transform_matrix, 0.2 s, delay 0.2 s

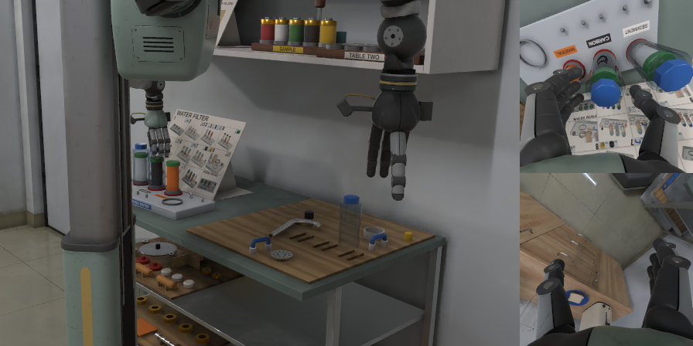R 467 -300 363, 0 0 -100, 0 100 0, 126, tips 0 -75 145, 23 74 147, 0 74 147, -23 74 147. L -156 801 167, 2 4 -100, -48 88 3, 75, tips 0 45 145, 23 -43 146, 0 -47 147, -23 -43 147. Base. Camera 288 -1331 614, -4 97 -23, 100 4 2
right matrix: -1.000 0.001 -0.002 0.467 0.001 1.000 -0.003 -0.300 0.002 -0.003 -1.000 0.363; gripper: 0.126; thumb: 0.000 -0.075 0.145; index: 0.023 0.074 0.147; middle: 0.000 0.074 0.147; ring: -0.023 0.074 0.147
left matrix: -0.878 -0.478 0.016 -0.156 -0.477 0.878 0.039 0.801 -0.033 0.026 -0.999 0.167; gripper: 0.075; thumb: 0.000 0.045 0.145; index: 0.023 -0.043 0.146; middle: 0.000 -0.047 0.147; ring: -0.023 -0.043 0.147
base: 0.000 0.000 0.000

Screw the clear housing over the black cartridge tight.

right matrix: -1.000 0.001 -0.003 0.467 0.001 1.000 -0.002 -0.300 0.003 -0.002 -1.000 0.363
left matrix: -0.178 -0.984 -0.024 -0.156 -0.984 0.177 0.030 0.801 -0.025 0.029 -0.999 0.166; gripper: 0.072; thumb: 0.000 0.046 0.145; index: 0.023 -0.044 0.146; middle: 0.000 -0.044 0.146; ring: -0.023 -0.044 0.147
